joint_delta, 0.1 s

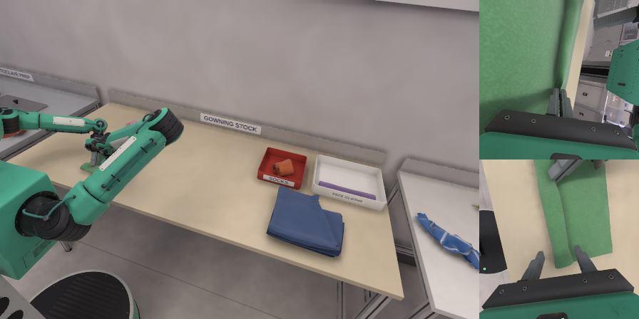R joints 122 27 -127 123 -90 45 2, 497 -57 64, 21 23 -95, 98 -3 21, 61. L joints 90 27 -109 76 -36 96 -41, 532 111 25, -76 -27 -59, -61 2 79, 3. Torso joints 531. Base. Camera -243 -822 901, 76 17 -62, 27 -96 7

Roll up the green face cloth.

R500501500500502501498500 L500500500502501500501516 B500500500
